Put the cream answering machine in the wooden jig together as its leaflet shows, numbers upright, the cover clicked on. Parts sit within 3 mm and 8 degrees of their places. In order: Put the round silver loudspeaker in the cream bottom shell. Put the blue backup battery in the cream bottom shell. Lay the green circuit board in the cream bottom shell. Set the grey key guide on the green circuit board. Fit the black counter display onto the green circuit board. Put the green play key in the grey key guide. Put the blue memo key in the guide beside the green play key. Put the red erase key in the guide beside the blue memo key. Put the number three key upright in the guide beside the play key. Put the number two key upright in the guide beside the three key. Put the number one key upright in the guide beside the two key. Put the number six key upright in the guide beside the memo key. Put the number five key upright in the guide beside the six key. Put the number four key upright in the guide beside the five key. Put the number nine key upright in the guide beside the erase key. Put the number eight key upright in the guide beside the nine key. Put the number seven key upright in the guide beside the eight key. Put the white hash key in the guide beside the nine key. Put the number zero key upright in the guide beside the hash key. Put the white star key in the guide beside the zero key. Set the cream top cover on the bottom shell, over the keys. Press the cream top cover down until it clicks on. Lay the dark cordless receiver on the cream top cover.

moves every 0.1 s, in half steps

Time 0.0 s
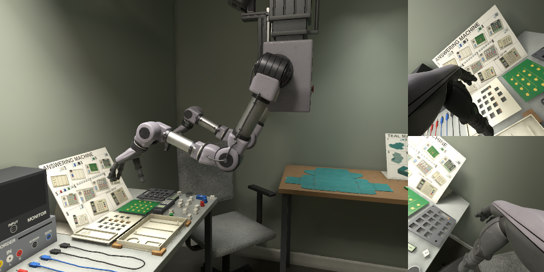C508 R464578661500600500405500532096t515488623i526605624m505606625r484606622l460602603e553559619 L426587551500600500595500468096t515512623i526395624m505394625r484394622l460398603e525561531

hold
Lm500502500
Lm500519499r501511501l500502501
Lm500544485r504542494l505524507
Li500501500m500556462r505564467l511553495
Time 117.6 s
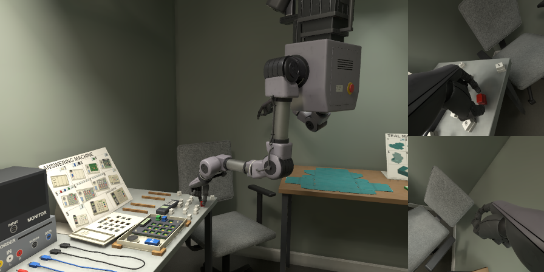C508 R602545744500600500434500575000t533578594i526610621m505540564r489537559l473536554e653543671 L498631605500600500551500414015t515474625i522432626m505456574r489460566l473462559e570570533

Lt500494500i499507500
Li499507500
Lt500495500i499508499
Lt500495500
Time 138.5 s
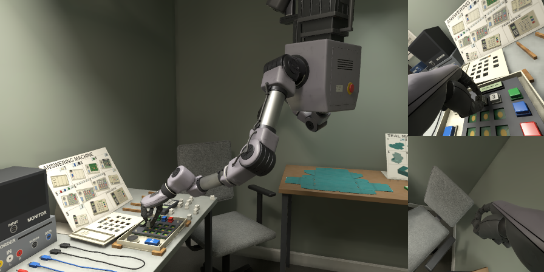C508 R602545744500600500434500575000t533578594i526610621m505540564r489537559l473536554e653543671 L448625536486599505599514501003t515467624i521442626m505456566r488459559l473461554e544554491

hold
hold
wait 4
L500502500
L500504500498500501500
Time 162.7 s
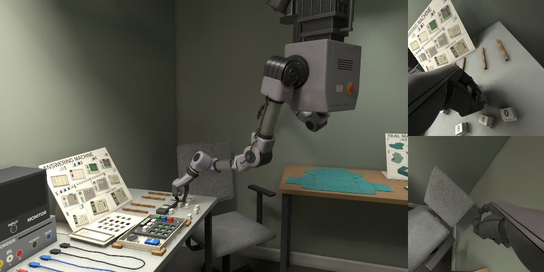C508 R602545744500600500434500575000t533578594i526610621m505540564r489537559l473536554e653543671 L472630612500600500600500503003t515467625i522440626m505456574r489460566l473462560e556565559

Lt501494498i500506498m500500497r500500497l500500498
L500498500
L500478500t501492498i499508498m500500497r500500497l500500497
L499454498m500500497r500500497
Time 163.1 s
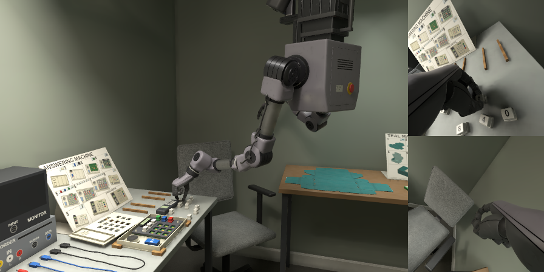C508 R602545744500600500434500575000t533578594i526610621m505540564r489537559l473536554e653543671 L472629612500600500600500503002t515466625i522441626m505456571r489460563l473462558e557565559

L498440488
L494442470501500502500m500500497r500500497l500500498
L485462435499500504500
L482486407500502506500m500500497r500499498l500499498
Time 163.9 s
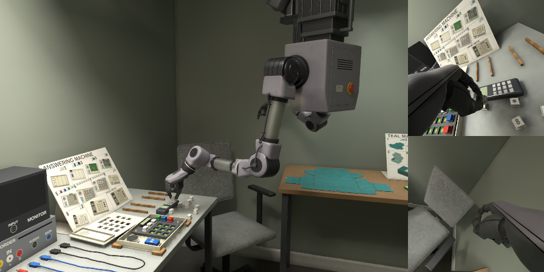C508 R602544744500600500434500575000t533578594i526610621m505540564r489537559l473536554e653543671 L466617582494600502600506502002t514466625i521441626m505456566r488459559l473462554e557569530

L477500394503502508500
L480500395501502508500
L480500395500500506500
L479500393502500506500
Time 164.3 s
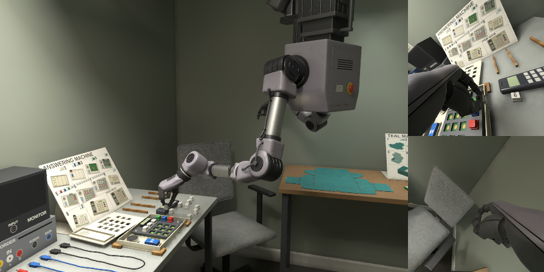C508 R602545744500600500434500575000t533578594i526610621m505540564r489537559l473536554e653543671 L462617560489599504599511502002t514466625i521441626m505456566r488459559l473462554e554563505

L478506397502502506500
L482516409502502506500
L489532445
L497542480501500502500
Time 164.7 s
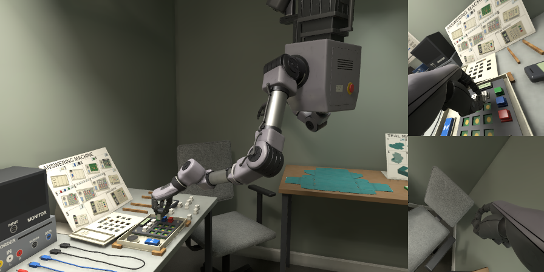C508 R602545744500600500434500575000t533578594i526610621m505540564r489537559l473536554e653543671 L458621541486599505599514501002t514466625i521441626m505456566r488459559l473462554e550555489

L500530500
L501512502t503493498i499508497r500499500l500499499
hold
hold
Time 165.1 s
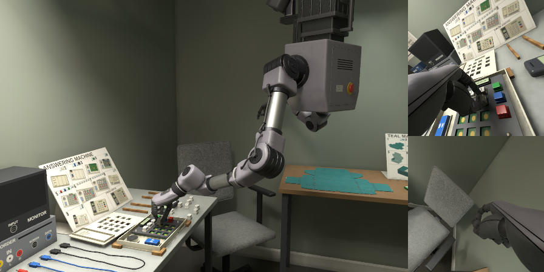C508 R602545744500600500434500575000t533578594i526610621m505540564r489537559l473536554e653543671 L458625541485599505599515501002t515466625i521441626m505456566r488458559l472461554e551556491

hold
hold
hold
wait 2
L499500498500496500500
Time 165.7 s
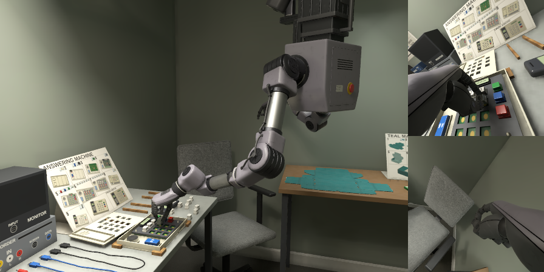C508 R602545744500600500434500575000t533578594i526610621m505540564r489537559l473536554e653543671 L458625541485599505599515501002t515466625i521441626m505456566r488458559l472461553e551556491

L501502497499494498500
L502504499
L500506500500498500500
L502504499
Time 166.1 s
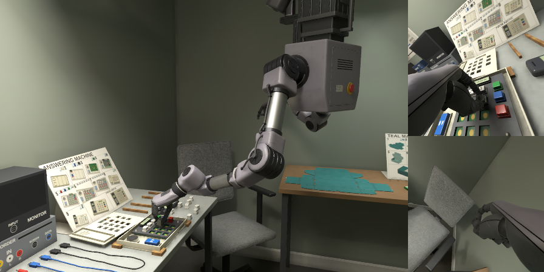C508 R602545744500600500434500575000t533578594i526610621m505540564r489537559l473536554e653543671 L458626541486599504599514504002t515466625i521441626m505456566r488458559l472461553e551557492

L504504499
hold
L500506500t501494499i500506498
Lt500498500i500502500
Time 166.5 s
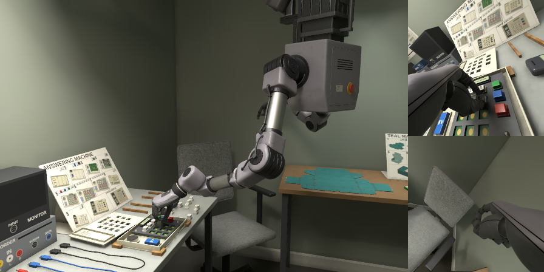C508 R602545744500600500434500575000t533578594i526610621m505540564r489537559l473536554e653543671 L458626541485599505599514504002t515466625i521441626m505456566r488458559l472461553e552557493

L502504499t500501500i500500499
L502500499i500499500
Lt501501500
Lt500501500i500499500
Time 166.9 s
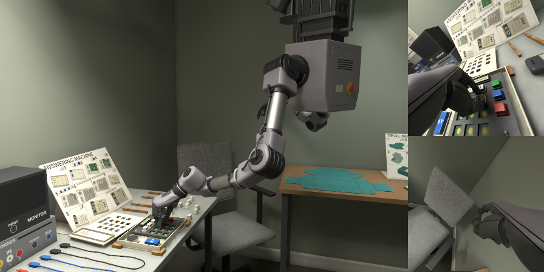C508 R602545744500600500434500575000t533578594i526610621m505540564r489537559l473536554e653543671 L458627541486599505599514504004t515468625i522440626m505456566r488458559l472461553e552557493

Lt500504500i500497500
Lt500505500i501495500m500500503r500501503l500501502
Lt500503500m500500505r500501505l500501504
Li500498500m500500506r500501505l500501504
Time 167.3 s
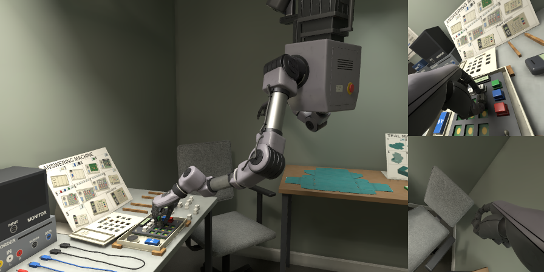C508 R602545744500600500434500575000t533578594i526610621m505540564r489537559l473536554e653543671 L458626541486599505599514504011t515472625i522435626m505457570r489459563l473462556e552557493

Lm500500505r500501504l500501504
hold
Lm500500502
L500492500r500500501
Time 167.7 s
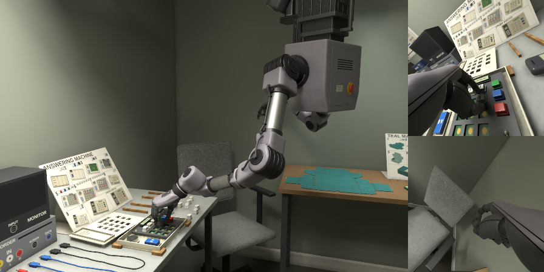C508 R602545744500600500434500575000t533578594i526610621m505540564r489537559l473536554e653543671 L458626541486599505599514504011t515472625i522435626m505457574r489460565l473462559e552557493

L502484499
L502480499
L502482499
L500488500
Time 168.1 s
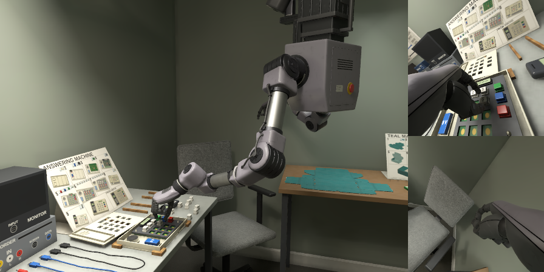C508 R602545744500600500434500575000t533578594i526610621m505540564r489537559l473536554e653543671 L459622541485599505599514504011t515472625i522435626m505457574r489460566l473462559e551556490

hold
hold
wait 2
L512488515499502498500t500501500i500499500
L527478533499504496500
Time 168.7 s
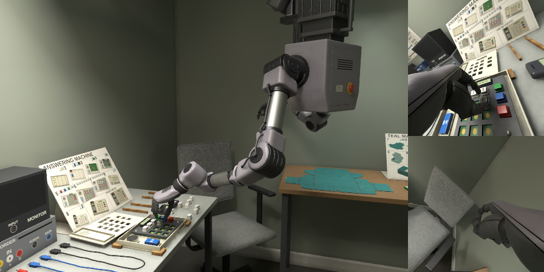C508 R602545744500600500434500575000t533578594i526610621m505540564r489537559l473536554e653543671 L459621542486599504599514503011t515472625i522435626m505457574r489460566l473462559e552556490

L545484554498506494500
L557494571497508492500
L564500579497510492500
L562500580497510492500
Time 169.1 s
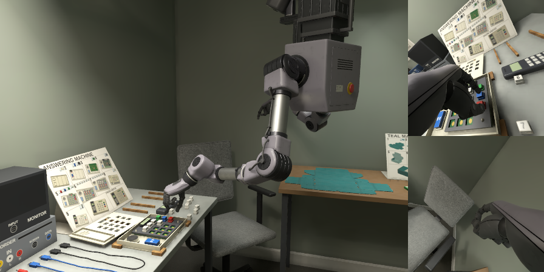C508 R602545744500600500434500575000t533578594i526610621m505540564r489537559l473536554e653543671 L471619556491599503600510498012t515473625i522434626m505457574r489460566l473462559e560562498

L563500577497508491500
L562500580497508491500
L562502578497510491500
L560506572497510492500
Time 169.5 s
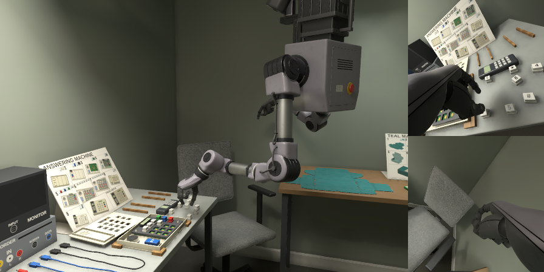C508 R602545744500600500434500575000t533578594i526610621m505540564r489537559l473536554e653543671 L485619572497600501600503491012t515473625i522434626m505457574r489460566l473462559e572568516

L545518554498506494500
L527530533499504496500
L510522516
L503510503
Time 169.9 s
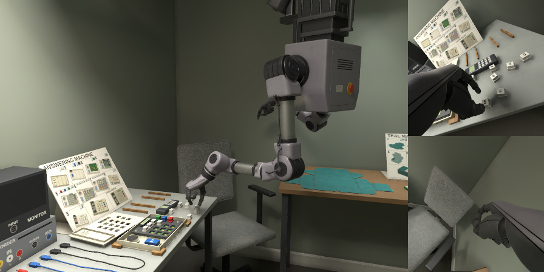C508 R602545744500600500434500575000t533578594i526610621m505540564r489537559l473536554e653543671 L491624581500600500599500487012t515473625i522434626m505457574r489460566l473462559e578570525

hold
hold
hold
L500514500500502500500
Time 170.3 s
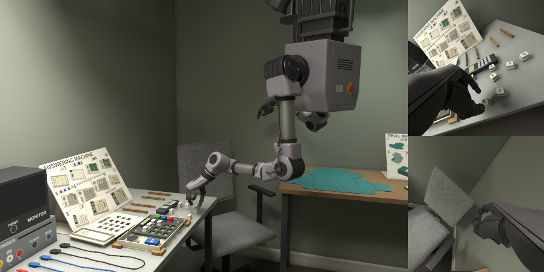C508 R602545744500600500434500575000t533578594i526610621m505540564r489537559l473536554e653543671 L491624580500600500599500487012t515473625i522434626m505457574r489460566l473462559e578570525

L500528500499504498500
L500532500
L500526500500502500500
L502516499
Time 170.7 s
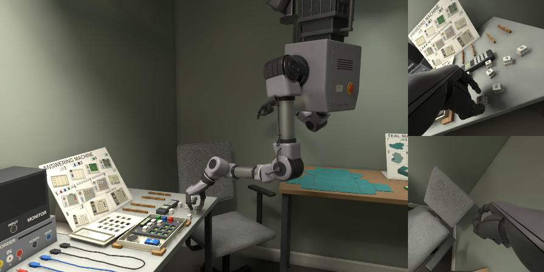C508 R602545744500600500434500575000t533578594i526610621m505540564r489537559l473536554e653543671 L491630581501600500599499485012t515473625i522434626m505457574r489460566l473462559e577570525

hold
hold
Lt500496500i500503500
Lt500493500i499506500
hold
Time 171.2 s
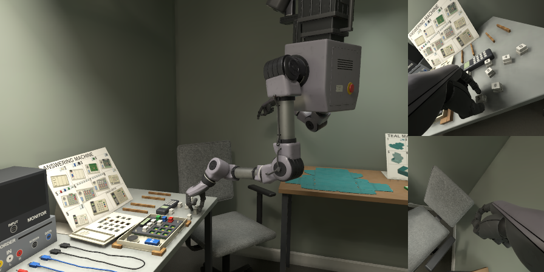C508 R602545744500600500434500575000t533578594i526610621m505540564r489537559l473536554e653543671 L492631580500600500599500485008t515470625i522437626m505457574r489460566l473462559e577570525

Lt500493499i499507499
Lt500493499i499507499
Lt501496499i500504499
L500496500t501493498i499507498m500500497r500500497l500500498
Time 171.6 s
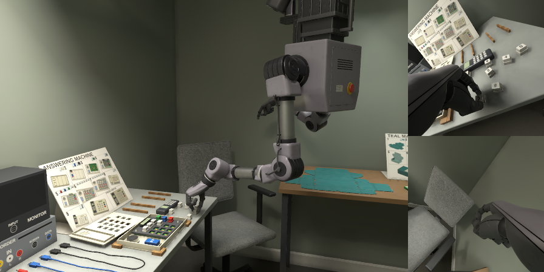C508 R602545744500600500434500575000t533578594i526610621m505540564r489537559l473536554e653543671 L492631580500600500599500485002t514466625i522440626m505457574r489460566l473462559e577570525

L500478500
L497456499t501491498i499508498m500500497r500500497l500500497
L490442491501498502500t501492498i499508497m500500497r500500497
L481440475
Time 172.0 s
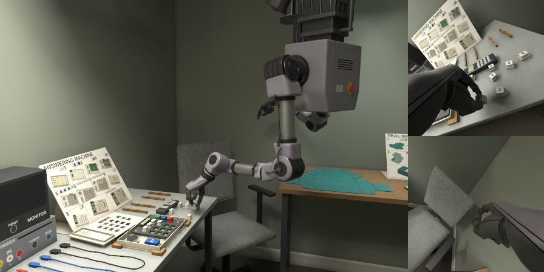C508 R602544744500600500434500575000t533578594i526610621m505540564r489537559l473536554e653543671 L491623580500600500599500486002t514465625i522441626m505456571r489460563l473462556e578569523

L463460449501496504500t502492498m500500497r500500497l500499498
L445484428502494506500
L436496415503492508500m500500498r500499498
L433498413503492508500
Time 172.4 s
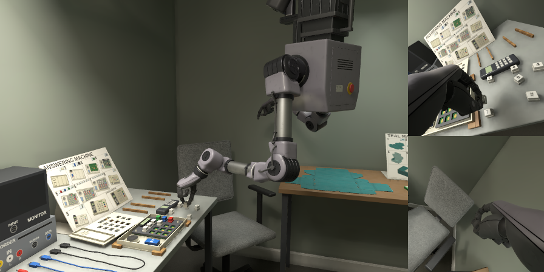C508 R602545744500600500434500575000t533578594i526610621m505540564r489537559l473536554e653543671 L480617566496600501599504490002t514465625i522441626m505456568r489460560l473461554e567566508

L434500415503492508500
L434500415503492509500
L434500415503492509500
L435502413503492508500
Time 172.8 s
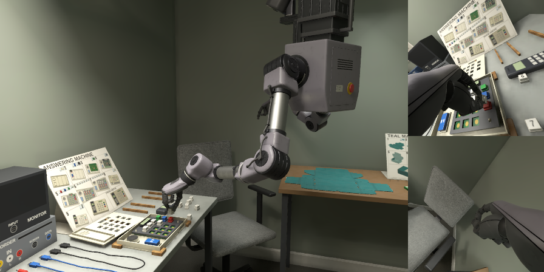C508 R602545744500600500434500575000t533578594i526610621m505540564r489537559l473536554e653543671 L466617548490599503599510496002t514465625i522441626m505456567r488459559l473461554e554556490

L440506421503492508500
L447516430503492508500
L468530456
L488540483
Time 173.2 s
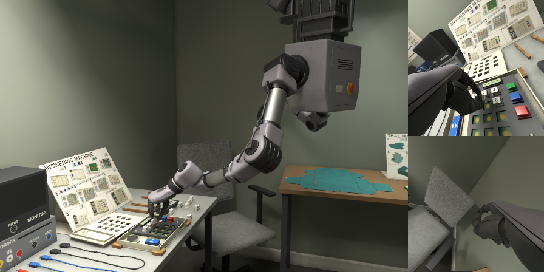C508 R602545744500600500434500575000t533578594i526610621m505540564r489537559l473536554e653543671 L455621533486599505599514501002t514465625i522441626m505456567r488459559l473461554e547550483

L500530500
hold
hold
L500500500
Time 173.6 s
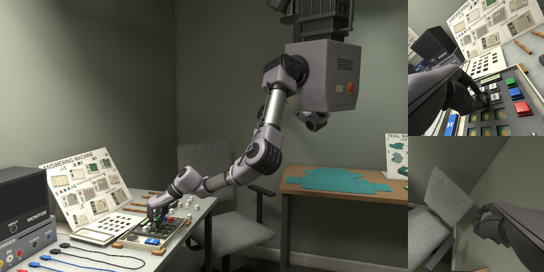C508 R602545744500600500434500575000t533578594i526610621m505540564r489537559l473536554e653543671 L455624533486599505599514501002t514465625i522441626m505456567r488459559l473461554e548552486

hold
hold
Lt503492498m500499499l500499499
hold
hold
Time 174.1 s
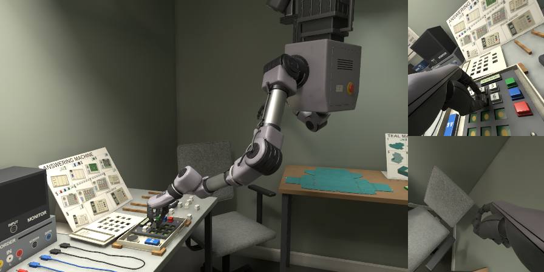C508 R602545744500600500434500575000t533578594i526610621m505540564r489537559l473536554e653543671 L455625534486599504599514501002t515465625i522441626m505456566r488459559l472461554e548552486

L502502499501498502500
L504506501503496501500
L504508501503496501500
L503506501
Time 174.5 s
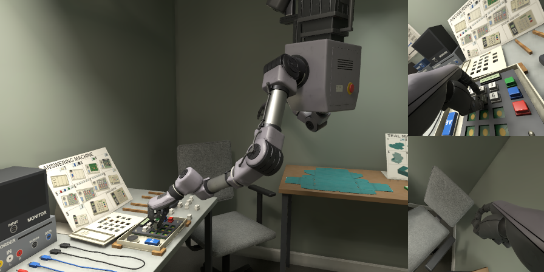C508 R602545744500600500434500575000t533578594i526610621m505540564r489537559l473536554e653543671 L455626534485599505599515503002t515465625i522441626m505455566r488459559l472460553e549553486

L502504499
L502504499
L502504499
L500504500t501495499i499506499
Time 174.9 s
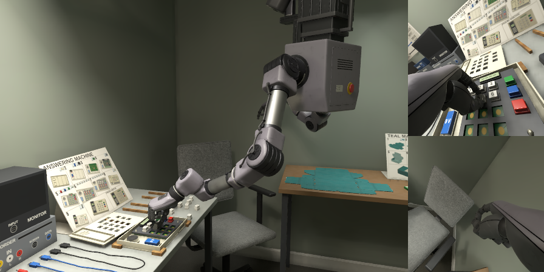C508 R602545744500600500434500575000t533578594i526610621m505540564r489537559l473536554e653543671 L456626534485599506599515503000t516463624i521443625m505455566r488459559l472460553e549553487

Lt500499500i500500501
L500502500t500502500i500498500
Lt500502500
Lt500502500i500499499
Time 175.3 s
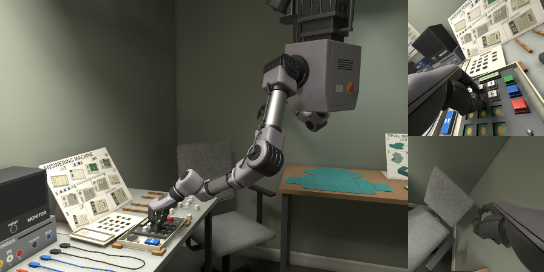C508 R602545744500600500434500575000t533578594i526610621m505540564r489537559l473536554e653543671 L456627534485599505599515503002t515465625i522441626m505455566r488459559l472460553e550553487

Lt500502500i500499500
Lt500503500i500497500
Lt501507500i501494500m500501502r500501502l500501502
Lt500505500i500494500m500501505r500501504l500501504
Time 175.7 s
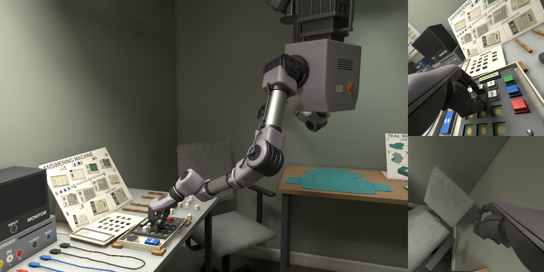C508 R602545744500600500434500575000t533578594i526610621m505540564r489537559l473536554e653543671 L456627534485599505599515503007t515469625i522437626m505456566r488459559l472461554e550553487

Li500497500m500500506r500501505
L500498500m500500505r500500505l500501504
L502492499i500501500m500500503
L502486499m500500502
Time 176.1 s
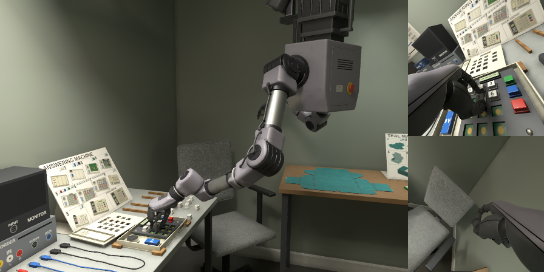C508 R602545744500600500434500575000t533578594i526610621m505540564r489537559l473536554e653543671 L456626534485599506599515503012t515472625i522434626m505456573r489460565l473462559e549553487

L502480499t500499500i500501500
L502480499m500500501
hold
hold
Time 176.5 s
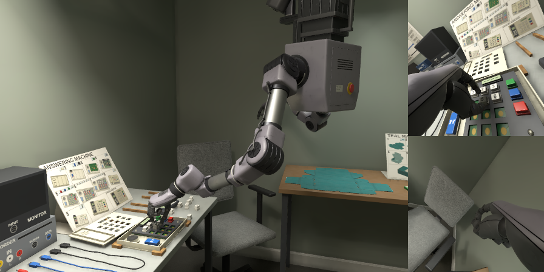C508 R602545744500600500434500575000t533578594i526610621m505540564r489537559l473536554e653543671 L456623533484599505599515503010t515471625i522435626m505456574r489460566l473462559e549551484

L500500500
hold
hold
L504486522499504498500t500502500i500499500
L508476546499508496500
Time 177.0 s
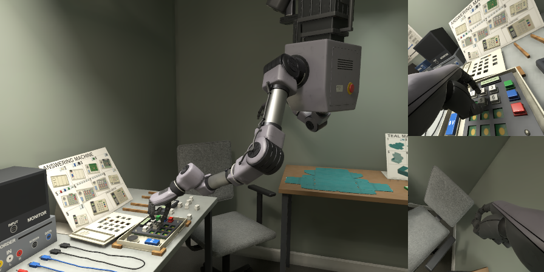C508 R602545744500600500434500575000t533578594i526610621m505540564r489537559l473536554e653543671 L457621536485599505599515501011t515472625i522435626m505456574r489460566l473462559e549551484

L514480576499512496500
L518494593496516495500
L522500603495518493500
L520500605497518492500
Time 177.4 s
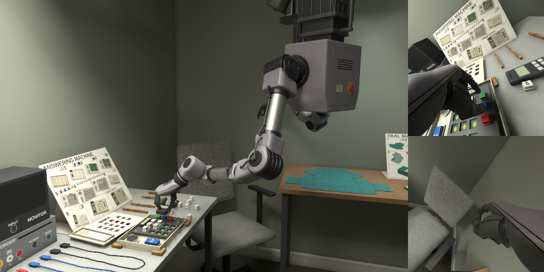C508 R602545744500600500434500575000t533578594i526610621m505540564r489537559l473536554e653543671 L461619556490599504599510490013t515473625i522434626m505456574r489460566l473462559e551559496

L520500605497518492500
L520500605497518492500
L520498605496520495500
L522500603496518495500
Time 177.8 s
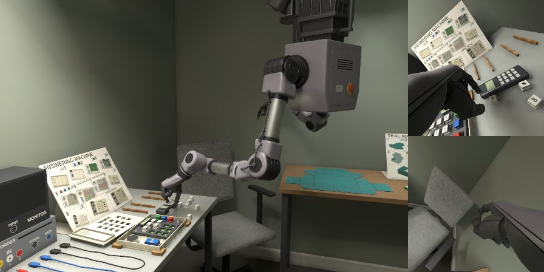C508 R602545744500600500434500575000t533578594i526610621m505540564r489537559l473536554e653543671 L466619578495600503597506476013t515473625i522434626m505456574r489460566l473462559e554567517

L522500603495518493500
L519500601495518493500
L514498582496514495500
L513500555499510496500
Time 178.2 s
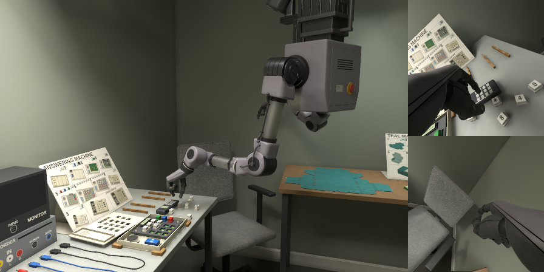C508 R602544744500600500434500575000t533578594i526610621m505540564r489537559l473536554e653543671 L470619597500600500594500465013t515473625i522434626m505456574r489460566l473462559e556569536

L508500529
L501500510500502500500
hold
hold
B500498500
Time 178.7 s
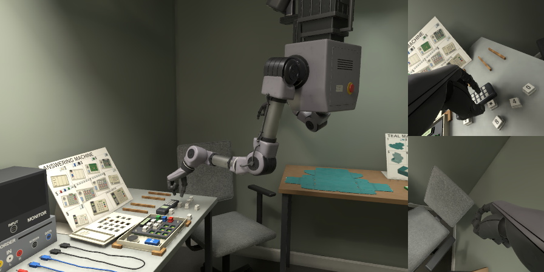C508 R602545744500600500434500575000t533578594i526610621m505540564r489537559l473536554e653543671 L470619600500600500593500463013t515473625i522434626m505456574r489460566l473462559e556569539

B501489500
B502475501
B502463501
B502461501
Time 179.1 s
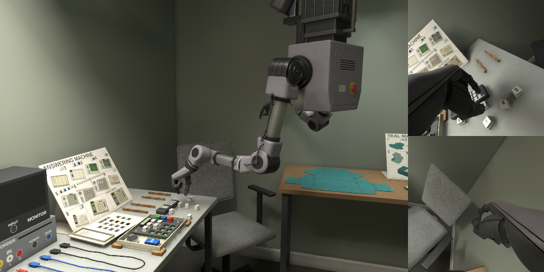C508 R608545751500600500434500575000t533578594i526610621m505540564r489537559l473536554e659543677 L476619606500600500593500463013t515473625i522434626m505456574r489460566l473462559e562569545

B502469501
B501485501
hold
hold
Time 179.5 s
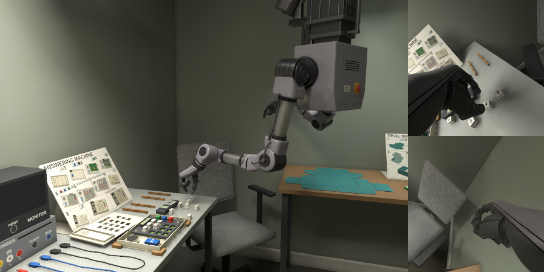C508 R613545757500600500434500575000t533578594i526610621m505540564r489537559l473536554e665543683 L482619612500600500593500464013t515473625i522434626m505456574r489460566l473462559e569569552

hold
hold
hold
hold
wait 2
